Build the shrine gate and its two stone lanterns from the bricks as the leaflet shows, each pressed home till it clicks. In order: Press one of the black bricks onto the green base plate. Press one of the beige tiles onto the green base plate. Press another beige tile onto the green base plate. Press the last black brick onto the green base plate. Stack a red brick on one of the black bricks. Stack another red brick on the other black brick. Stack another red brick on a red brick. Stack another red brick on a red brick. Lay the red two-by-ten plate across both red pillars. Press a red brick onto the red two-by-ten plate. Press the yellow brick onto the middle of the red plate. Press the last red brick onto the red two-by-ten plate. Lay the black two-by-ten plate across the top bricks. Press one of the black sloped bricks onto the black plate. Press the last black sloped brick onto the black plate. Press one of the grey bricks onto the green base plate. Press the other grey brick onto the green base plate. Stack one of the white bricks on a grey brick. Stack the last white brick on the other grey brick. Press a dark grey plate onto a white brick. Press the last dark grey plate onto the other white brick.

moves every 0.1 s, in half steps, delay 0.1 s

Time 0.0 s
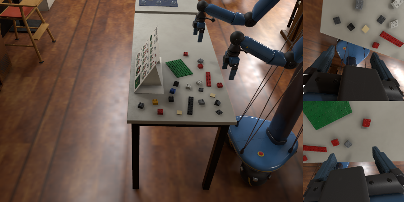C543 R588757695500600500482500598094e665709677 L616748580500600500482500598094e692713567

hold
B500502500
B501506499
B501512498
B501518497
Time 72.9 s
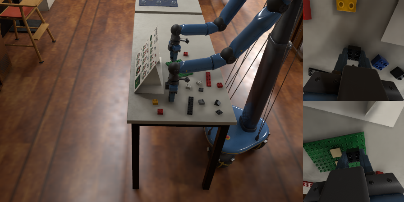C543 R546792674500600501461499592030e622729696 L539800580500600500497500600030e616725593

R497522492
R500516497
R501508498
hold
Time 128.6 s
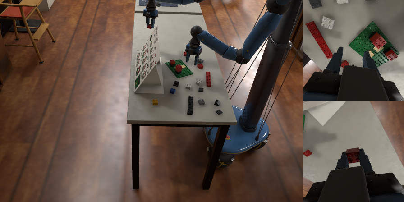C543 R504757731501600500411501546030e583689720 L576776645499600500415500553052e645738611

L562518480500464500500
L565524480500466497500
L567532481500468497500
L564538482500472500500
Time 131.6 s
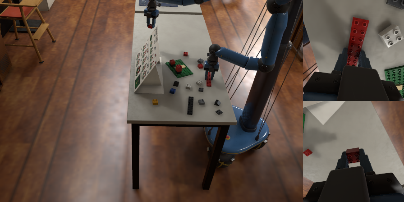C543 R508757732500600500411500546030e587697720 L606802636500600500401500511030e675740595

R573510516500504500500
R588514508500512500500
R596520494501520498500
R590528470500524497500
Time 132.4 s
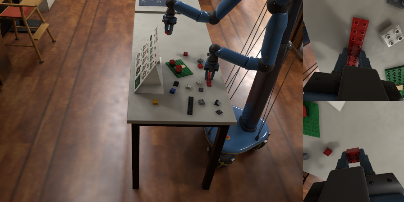C543 R540766722500600500428500570030e615726715 L607802637500600500401500511030e675740595

R529532409500528500500
R519532405498528499500
R514530406498526499500
R508528412500522500500
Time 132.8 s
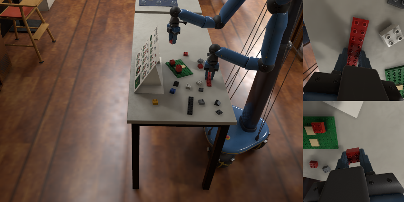C543 R546774699501600500448500585030e624731706 L606802637500600500401500511030e675740595

R500526421499518502500
R497526428499514502500
R496526435500512500500
R498524445500508500500
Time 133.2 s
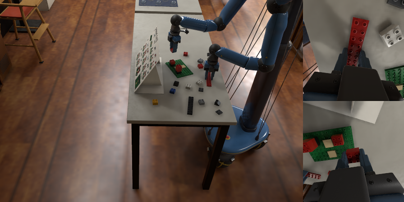C543 R546779684501600501457500590030e624731701 L606802637500600500401500511030e675740595

R498524453
R498524463
R497522473
R498518485
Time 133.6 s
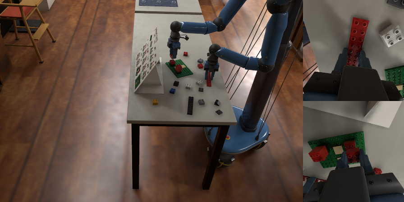C543 R545786674501600501459500591030e622729696 L606802636500600500401500511030e675740595

R500514494
R501508498
hold
hold
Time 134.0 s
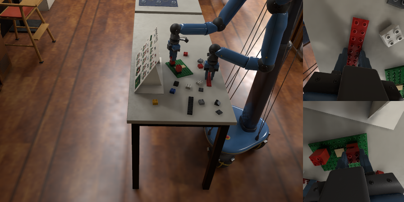C543 R545788673500600500459500591030e622729696 L606802637500600500401500511030e675740595

R498500499500502500500
R498502496
R500504497
R500504500
hold
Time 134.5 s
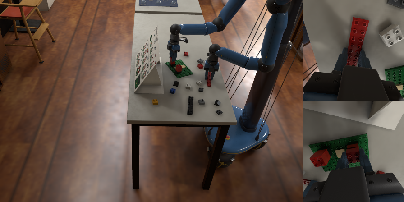C543 R545788673500600500460500592030e621729696 L606802637500600500401500511030e675740595

R500502500
hold
hold
hold
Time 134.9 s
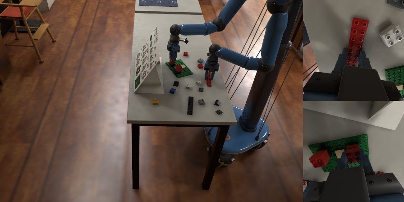C543 R545789673500600500460500592030e621729696 L606802637500600500401500511030e675740595

R500502500
R502506501
R502510501
R502516501
R500522500
R501528498
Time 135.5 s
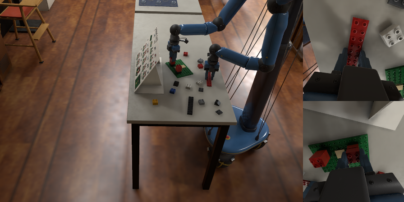C543 R545789673500600500460500592030e621729696 L607802636500600500401500511030e675740595

hold
hold
R503516500
R503506500
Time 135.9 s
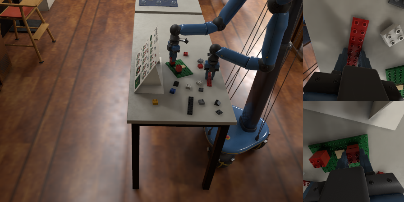C543 R545789673500600500460500592030e620729696 L607802637500600500401500511030e675740595

R503502500
R502498501
hold
hold
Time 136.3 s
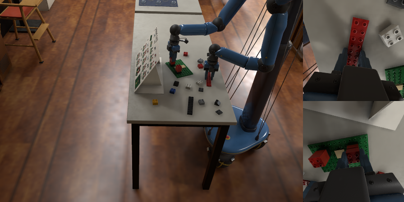C543 R545789673500600500460500592030e621729696 L606802636500600500401500511030e675740595

hold
R498500499500498500500
hold
R500498500
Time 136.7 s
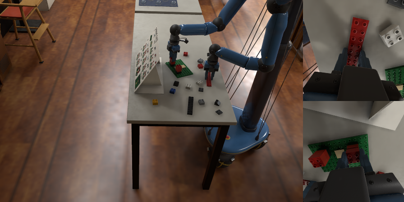C543 R545789673500600500460500591030e621729696 L606802636500600500401500511030e675740595

hold
R502502501
R500506500
R500508500
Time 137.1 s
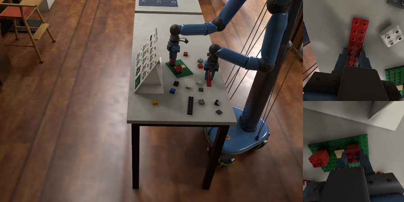C543 R545789673500600500460500591030e621729696 L606802636500600500401500511030e675740595

R500514500
R500520500
R502520501
R502520501
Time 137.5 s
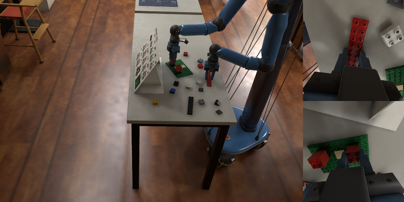C543 R545790673500600500460500591030e621729696 L607802637500600500401500511030e675740595

hold
hold
R503510500
R503502500
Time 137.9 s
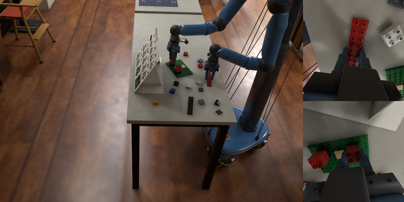C543 R545790673499600500460500591030e621729696 L607802637500600500401500511030e675740595

R501498498500500497500
R501496498498500499516
hold
hold
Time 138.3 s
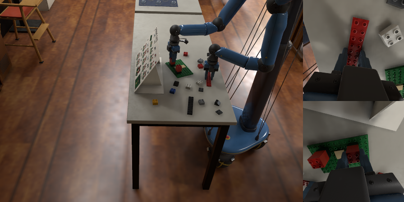C543 R545790673500600500460500591034e621729696 L606802636500600500401500511030e675740595

hold
hold
R499500502
hold
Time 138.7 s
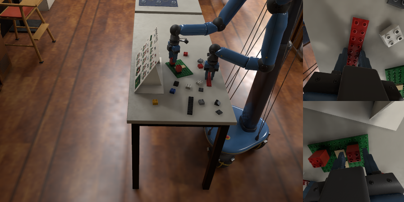C543 R545789673500600500460500591046e621729696 L606802636500600500401500511030e675740595

hold
hold
R503482500
R504464501500502500500
R509454511500508500500
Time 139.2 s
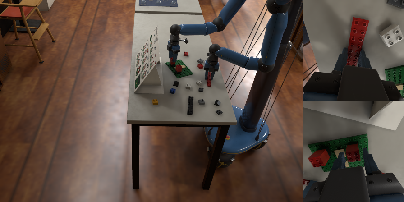C543 R545787673500600500460500592046e622730696 L606802637500600500401500511030e675740595

R516450522501516498506
R526458534501526498500
R536474544500532500500
R545490555500534500500
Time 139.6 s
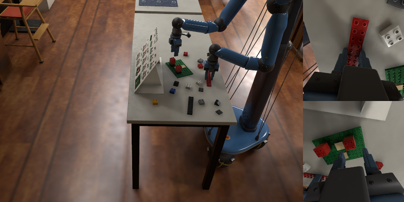C543 R550777679500600500474500597052e627733700 L606802636500600500401500511030e675740595

R550500565501534498500
R551512569501532498500
R553524570500530500500
R548534566500526500500
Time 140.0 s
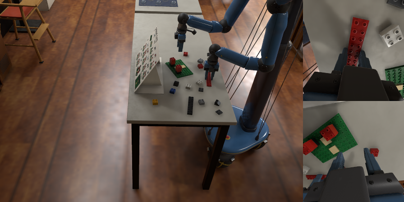C543 R559777691500600500497500600052e636736704 L606802637500600500401500511030e675740595

R544540559501520498500
R537546549501514498500
R531548538500508500500
R522546527
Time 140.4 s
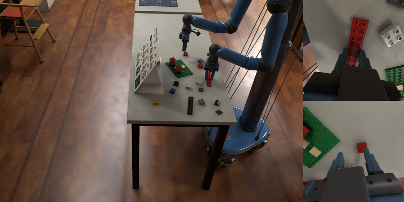C543 R570787705501600500514500599052e650740709 L607802637500600500401500511030e675740595

R515544516
R508540509
R505534507
R503524503
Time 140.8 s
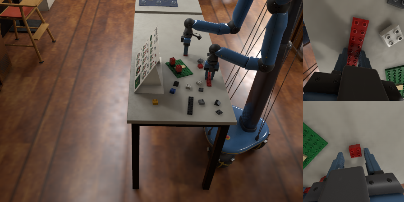C543 R573797709500600500514500599052e653740709 L607802637500600500401500511030e675740595

R500518500
hold
R500502500
R500500500500500500460
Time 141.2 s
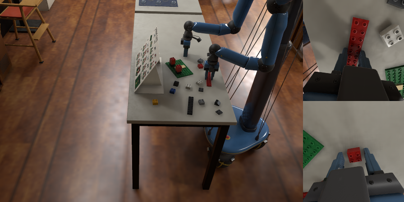C543 R573800709500600500514500599052e653740709 L606802637500600500401500511030e675740595

R500500500500502500460
R500498500500502500460
R500498500500500500460
R500500500500500500469
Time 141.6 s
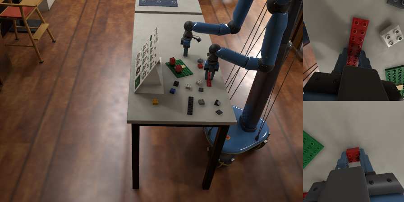C543 R573800709500600500515500599030e653740709 L606802637500600500401500511030e675740595

hold
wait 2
L500484500
L496466502
L488452505500498500500
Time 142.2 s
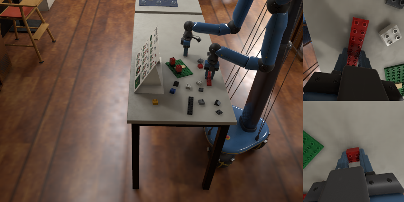C543 R573800709500600500515500599030e652740709 L606799637500600500401500511030e675740595

L478442510500496500500
L460440521500490500500
L442444529500482500500
R500500500 L430452532500478500500
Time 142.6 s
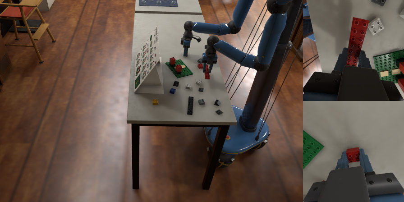C543 R573800709500600500515500599030e652740709 L599787640500600500400500505030e669741599

L423460531500478500500
L421466532500478500500
L420472537500478500500
L420478537500478500500
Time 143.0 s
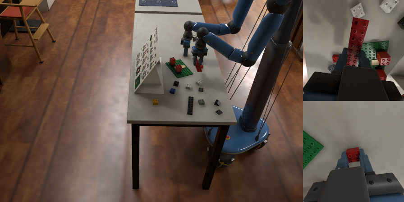C543 R573800709500600500515500599030e653740709 L580778648500600500401500486030e648739611

L420482537500478500500
L423486536500478503500
L429492533500480503500
L437498530502482501500
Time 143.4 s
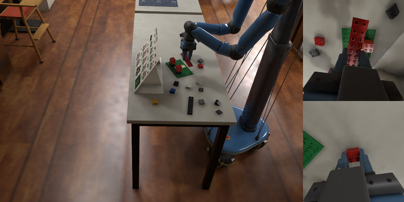C543 R573800709501600500515500599030e653740709 L565775655500600500404500471030e635734618

L444504528500484500500
L455514524500488500500
L464522519502492501500
L477526511
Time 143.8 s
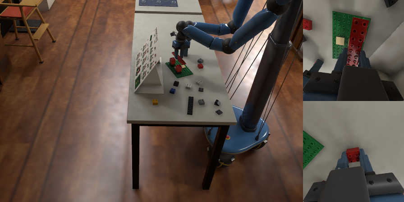C543 R573800709501600500515500599030e653740709 L553777661501600500408501461030e623728623

L488526505
L496522502
L500514500
L502508501
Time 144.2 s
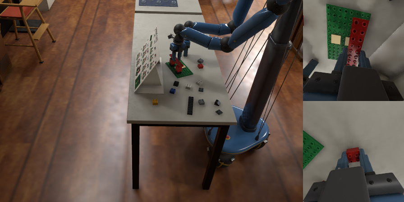C543 R573800709500600500515500599030e653740709 L550783662500600500408500460030e621726625

hold
L500500500
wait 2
L498500499
L497502497
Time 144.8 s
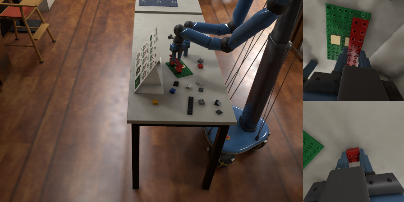C543 R573800709500600500515500599030e653740709 L550783662500600500408500460030e621726625

L498504499
L499504502
hold
L500502500
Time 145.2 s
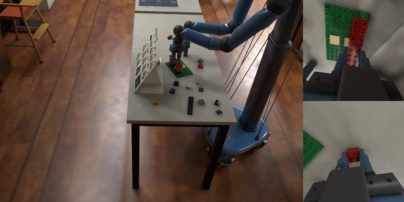C543 R573800709501600500515500599030e653740709 L550784662500600500408500460030e620726625

hold
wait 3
L500502500
L500504500
L500506500
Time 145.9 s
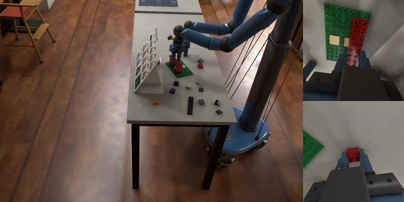C543 R573800709500600500515500599030e653740709 L550785662500600500408500460030e620726625

L500510500
L500514500
L502518501
L503522500
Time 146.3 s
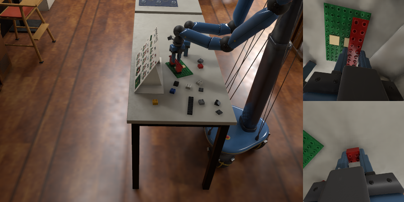C543 R573800709500600500515500599030e653740709 L550785662500600500408500460030e620725625

hold
hold
L503518500
hold
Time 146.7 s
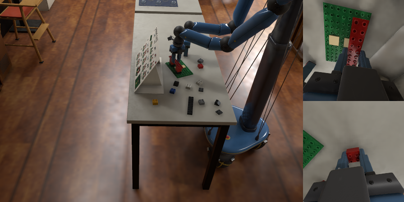C543 R573800709500600500515500599030e653740709 L550786662500600500408500460030e620725625

L503516500
L503512500
L502506501
L502504501
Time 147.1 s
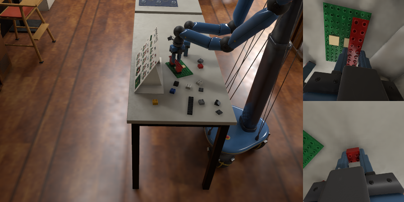C543 R573800709500600500515500599030e653740709 L550786662500600500408500460030e620726625

L503502500500500500515
hold
hold
hold
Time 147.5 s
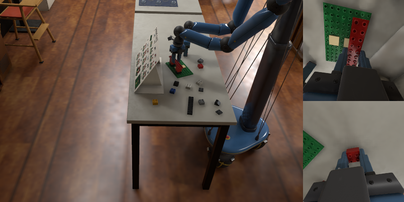C543 R573800709500600500515500599030e653740709 L550786662500600500408500460030e621726625

hold
hold
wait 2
L500482500
L500464497
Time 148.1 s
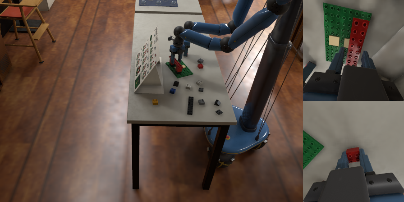C543 R573800709500600500515500599030e653740709 L550786662500600500408500460045e621726625

L501454487498506499500
L501454474497514497506
L502464462496522499500
L505480451496530499500
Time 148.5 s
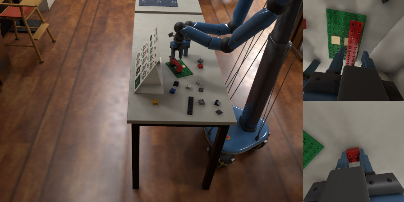C543 R573800709500600500515500599030e653740709 L550777659500600499406500465045e621726624

L508490443494536498500
L506494436493536499500
L505500433493534499500
L504502432493534499500
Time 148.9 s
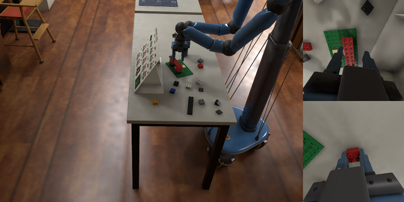C543 R573800709501600500515500599030e653740709 L551774647500600495401500490051e624729619

L504504432493536499500
L501504429494536500500
L498504429494536500500
L497504428493534502500
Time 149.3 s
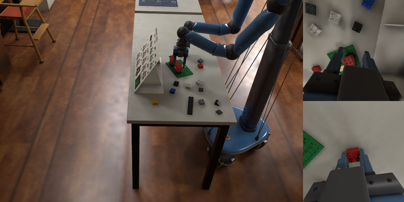C543 R573800709501600500515500599030e653740709 L552774631498600491402500517051e628732613

L494504428493534502500
L491504428495536503500
L487506427495536503500
L484508430495534503500
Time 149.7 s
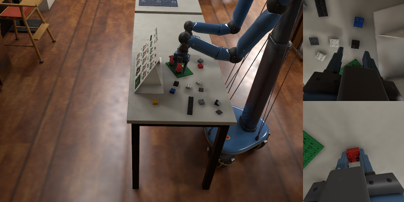C543 R573800709501600500515500599030e653740709 L551775615494599488410500544051e631734608

L481510430495534503500
L480512432493536505500
L477512435493536505500
L476510436496536505500
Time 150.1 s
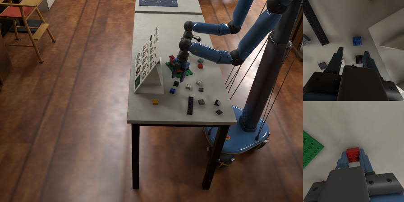C543 R573800709501600500515500599030e653740709 L547778599487598486425500566051e632735603

L472510441496536505500
L469512444495534506500
L465512448496534507500
L463514451498536506500
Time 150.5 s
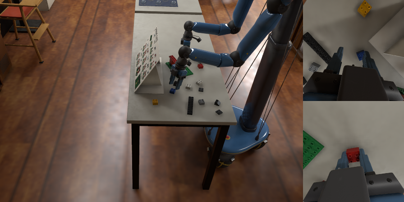C543 R573800709500600500515500599030e653740709 L540780586480597487446500584051e631734599

L457516455498536506500
L452516461498534506500
L448516471498532506500
L448518478498530506500
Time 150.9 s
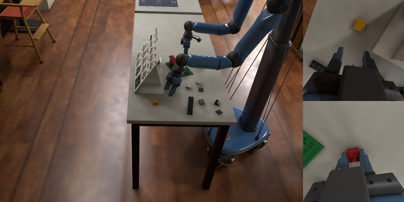C543 R573800709500600500515500599030e653740709 L529785574473596493474500597051e623730593

L448524484499522504500
L450528491500514503500
L456532499
L465534504
